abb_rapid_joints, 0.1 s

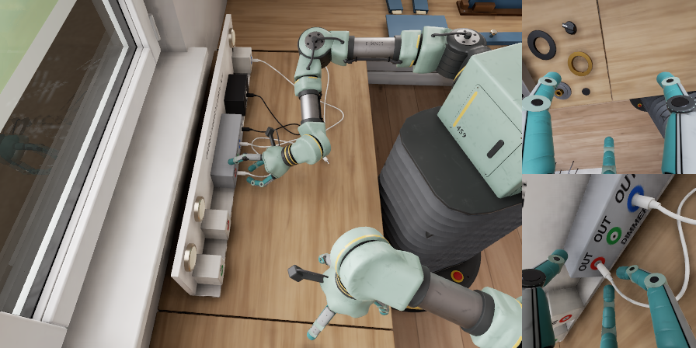R joints 87 33 -111 106 59 -99 -39, 627 -218 768, 72 -29 -63, -59 23 -77, 60, tips 0 -73 147, 18 11 147, -18 10 147. L joints 115 35 -102 77 -112 120 -90, 561 243 991, 0 0 -100, 0 -100 0, 142, tips 0 82 147, 71 -41 147, -71 -41 147. Torso joints 232. Base. Camera 716 338 1690, -11 -50 -86, -96 29 -4
T_ROB_R: MoveAbsJ [86.5,33.0,-111.4,106.4,59.2,-98.8,-38.7], vmax, fine, tool0;
T_ROB_R: g_MoveTo 60.4;
T_ROB_R: Set_thumb [0.0,-72.9,146.6];
T_ROB_R: Set_index [18.1,10.7,146.7];
T_ROB_R: Set_middle [-18.1,10.4,147.0];
T_ROB_L: MoveAbsJ [115.1,34.8,-102.1,76.7,-111.7,119.9,-89.9], vmax, fine, tool0;
T_ROB_L: g_MoveTo 142.1;
T_ROB_L: Set_thumb [0.0,82.0,146.6];
T_ROB_L: Set_index [71.1,-41.0,146.5];
T_ROB_L: Set_middle [-71.1,-41.1,146.5];
Set_torso [231.5];
Set_base [0.0,0.0,0.0];

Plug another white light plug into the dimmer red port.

T_ROB_R: g_MoveTo 47.6;
T_ROB_R: Set_thumb [0.0,-72.7,147.0];
T_ROB_R: Set_index [10.1,5.7,146.8];
T_ROB_R: Set_middle [-9.1,5.4,146.0];
Set_base [0.1,0.0,0.0];
